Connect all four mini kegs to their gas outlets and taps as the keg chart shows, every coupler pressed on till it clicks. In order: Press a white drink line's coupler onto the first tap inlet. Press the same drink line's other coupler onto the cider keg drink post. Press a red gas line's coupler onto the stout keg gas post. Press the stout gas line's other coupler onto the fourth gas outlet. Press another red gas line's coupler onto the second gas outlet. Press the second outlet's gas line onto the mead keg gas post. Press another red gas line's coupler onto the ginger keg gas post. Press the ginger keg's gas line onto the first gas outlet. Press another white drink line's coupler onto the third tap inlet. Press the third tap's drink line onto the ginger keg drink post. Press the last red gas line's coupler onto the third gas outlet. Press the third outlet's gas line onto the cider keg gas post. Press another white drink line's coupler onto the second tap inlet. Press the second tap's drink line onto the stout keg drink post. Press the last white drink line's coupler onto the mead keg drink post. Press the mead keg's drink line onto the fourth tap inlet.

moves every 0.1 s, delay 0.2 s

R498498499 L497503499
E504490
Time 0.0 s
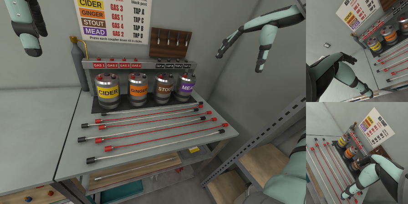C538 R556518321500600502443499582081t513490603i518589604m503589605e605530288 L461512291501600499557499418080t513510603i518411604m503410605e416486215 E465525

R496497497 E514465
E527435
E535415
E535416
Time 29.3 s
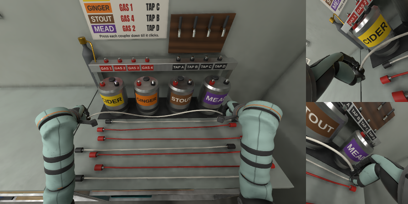C545 R576600327507598520531479593016t513526604i518553605m504554605e572618250 L422601325493598519539521410015t513475604i519447605m503446605e420621246 E500532

R492490502506506508500 L503492501506494491500e509496513
R493490502506505509500 L503491501506495491500e504495513
R493489501505505509500 L504491499506495492500e501494513
R492488500505505508500 L504491499506494492500
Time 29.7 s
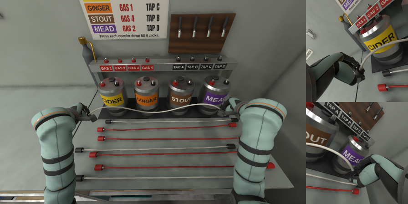C545 R573595328496596529542476587016t513526604i518553605m504554605e567618252 L425597326504596528549523416015t513475604i519447605m503446605e421621247 E500532

R491487501505505508500 L503490499506494491500e504494513
R491487501505506508500e509495504 L503489499506494491500e500493514
R490486501506506508500e516495503 L503489500506494491500
R491484502506505509500 L505488501506495491500e505493516
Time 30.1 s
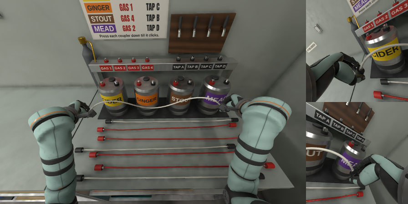C545 R570590330486592537553476581016t513526604i518553605m504554605e563617255 L427593327513592538559523423015t513475604i519447605m503446605e420620248 E500532

R491483503505505509500e505494508 L506488502506495491500e501492517
R489484503505505508500e510494508 L505489502506494491500
R487484503505505508500e514494506 L505489502506494491500e511494515
R488483503506505509500 L506487502506495491500e507492516
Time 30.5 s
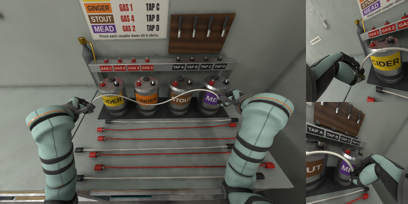C545 R567583332477586546563477574016t513526604i518553605m504554605e561615259 L430587328521585548569522431015t513475604i519447605m503446605e422619251 E500532

R489482503506505509500e510493507 L506487502506495492500e503490517
R488482504505505508500e514493508 L505487503506494492500
R487482504505505508500e512492508 L505487504506494491500e505490517
R486482505506506508500e512492507 L506487504506495491500e500489517
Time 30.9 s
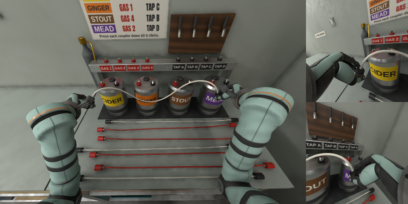C545 R562576335471578555572480567016t513526604i518553605m504554605e560612263 L434581330526578557577518439015t513475604i519447605m503446605e424617255 E500532

R485482505506506509500e514492508 L506487504506495491500
R485482505505505509500 L506487505506494491500e505489518
R486482506505505508500e511491508 L506487506506494491500e500487518
R485480505506505508500e515490509 L505487505506495491500
